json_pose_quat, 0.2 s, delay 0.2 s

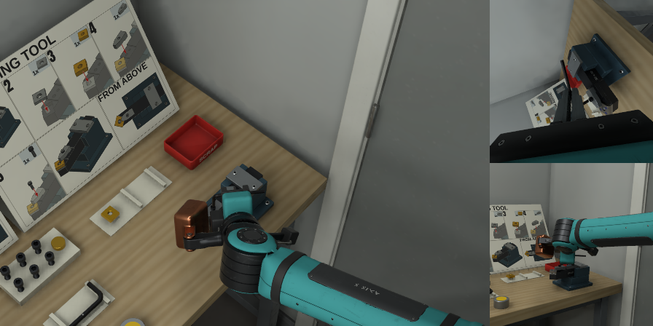R 436 -155 128, 54 -68 -49, -32 37 -87, 4. Camera 47 561 1351, 27 -52 -81, -86 -51 5
{"arm": {"position": [0.436, -0.155, 0.128], "rotation": [0.164, -0.291, 0.812, -0.478], "gripper": 0.004}}

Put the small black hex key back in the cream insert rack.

{"arm": {"position": [0.470, -0.160, 0.147], "rotation": [0.057, -0.135, 0.901, -0.409], "gripper": 0.000}}
